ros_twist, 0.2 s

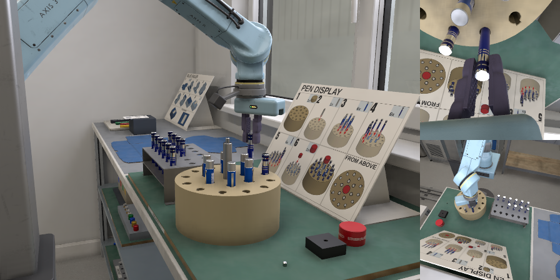R 146 -550 181, 0 0 -100, 86 51 0, 14. Camera -627 -163 350, 92 -35 -20, -36 -93 0

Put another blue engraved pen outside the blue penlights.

twist: {linear: {x: -0.001, y: -0.001, z: -0.023}, angular: {x: 0.00, y: 0.00, z: 0.00}}
gripper: {position: 0.009}
